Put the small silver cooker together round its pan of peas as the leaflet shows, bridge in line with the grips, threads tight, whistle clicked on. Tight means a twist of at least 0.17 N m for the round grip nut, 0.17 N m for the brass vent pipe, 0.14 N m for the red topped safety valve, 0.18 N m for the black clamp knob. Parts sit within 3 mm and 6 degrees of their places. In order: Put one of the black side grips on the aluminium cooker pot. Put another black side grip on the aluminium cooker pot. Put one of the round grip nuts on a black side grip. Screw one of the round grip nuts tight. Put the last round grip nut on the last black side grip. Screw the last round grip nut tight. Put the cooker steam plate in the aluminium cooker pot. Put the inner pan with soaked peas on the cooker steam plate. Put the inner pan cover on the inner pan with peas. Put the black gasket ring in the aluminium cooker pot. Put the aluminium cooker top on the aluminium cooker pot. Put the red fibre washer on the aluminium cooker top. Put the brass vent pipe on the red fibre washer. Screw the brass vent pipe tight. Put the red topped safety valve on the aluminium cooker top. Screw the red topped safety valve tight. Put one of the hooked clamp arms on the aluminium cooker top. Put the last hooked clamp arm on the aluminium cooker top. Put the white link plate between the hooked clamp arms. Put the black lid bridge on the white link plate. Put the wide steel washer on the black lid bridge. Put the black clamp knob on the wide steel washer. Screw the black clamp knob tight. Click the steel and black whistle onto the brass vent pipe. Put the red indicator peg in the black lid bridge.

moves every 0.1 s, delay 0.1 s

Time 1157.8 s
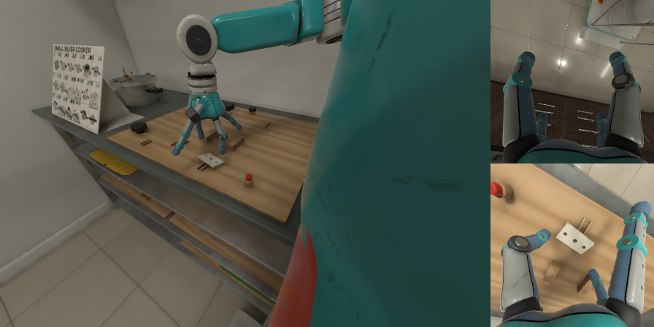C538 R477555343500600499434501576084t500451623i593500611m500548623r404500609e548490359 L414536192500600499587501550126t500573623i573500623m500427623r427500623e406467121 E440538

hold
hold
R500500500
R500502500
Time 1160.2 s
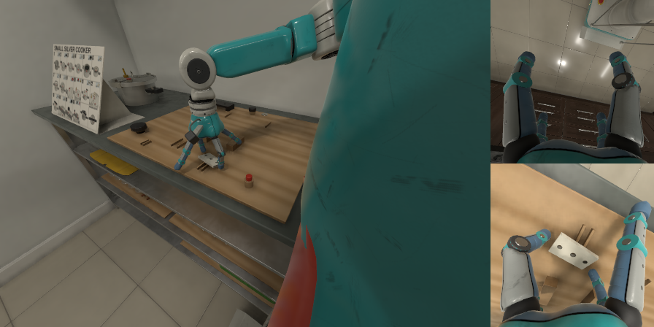C538 R476566342501600498438502579084t500451623i593500611m500548623r404500609e545497357 L414536192500600499587501550126t500573623i573500623m500427623r427500623e406467121 E440538

hold
hold
hold
hold
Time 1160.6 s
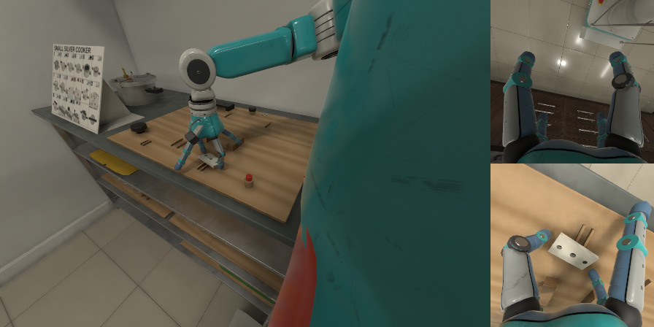C538 R476567343501600499438502579084t500451623i593500611m500548623r404500609e545497357 L414536192500600499587501550126t500573623i573500623m500427623r427500623e406467121 E440538

R500499500
R500500500
R501501499
hold
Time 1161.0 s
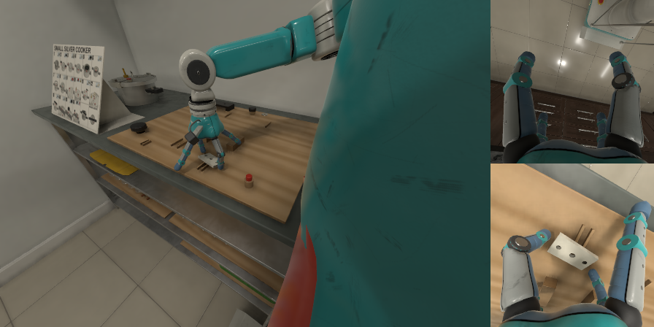C538 R476567343500600499438501579084t500451623i593500611m500548623r404500609e545497357 L414536192500600499587501550126t500573623i573500623m500427623r427500623e406467121 E440538

R501499499
R500500499
hold
R500500500
